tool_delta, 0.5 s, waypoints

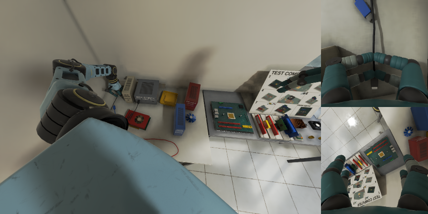R 456 263 202, 0 100 0, -77 0 64, 112, tips 19 -66 131, 19 66 131, -19 66 131, -19 -66 131. L -334 667 518, -6 98 -16, -94 0 34, 0, tips 19 4 110, 19 -7 110, -19 -6 108, -19 7 108. Base. Head 40 58. Camera 689, 0 85 53, 100 0 0

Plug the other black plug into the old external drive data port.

R500500500500500500500 L506500476500500500500t500493494i500512491m500508494r500492494
